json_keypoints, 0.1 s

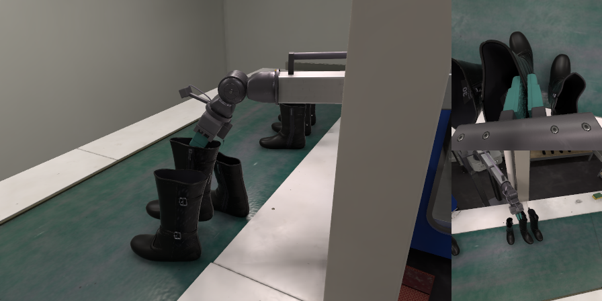R 936 -93 254, 56 -9 -82, -13 -99 2, 7. Base. Camera 749 682 596, 14 -90 -42, -99 -12 -6
{"arm": {"points": [869.5, -82.1, 353.5, 938.3, -79.0, 254.3, 934.6, -106.3, 254.7]}, "base": [0.0, 0.0, 0.000]}

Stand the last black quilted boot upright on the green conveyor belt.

{"arm": {"points": [911.5, -80.1, 354.6, 981.0, -80.6, 256.3, 978.4, -100.4, 256.6]}}
